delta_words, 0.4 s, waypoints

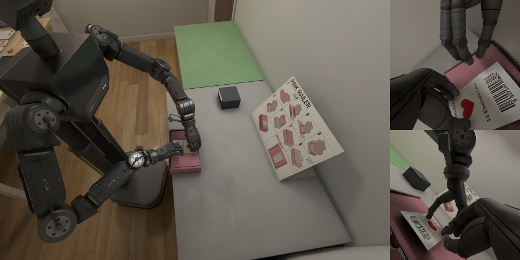R -102 757 392, 50 83 23, 72 -55 42, 10, tips 13 29 104, 18 52 105, 3 52 105, -11 52 102, -23 54 92. L -41 789 440, 1 100 -3, -30 4 95, 38, tips 12 -14 104, 17 -64 105, 3 -65 105, -10 -65 102, -23 -67 92. Base. Camera 867, -2 83 56, 100 3 0

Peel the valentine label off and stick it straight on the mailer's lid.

R right 32 down 2 near 30 tipnear 3 ccw 13 tipleft 9 close 10t501509498i500494498m500496499r500496500l500496500 L left 1 down 9 tipnear 1 close 3t504498501i500500500m500500500r500500500l500500500 B500500500
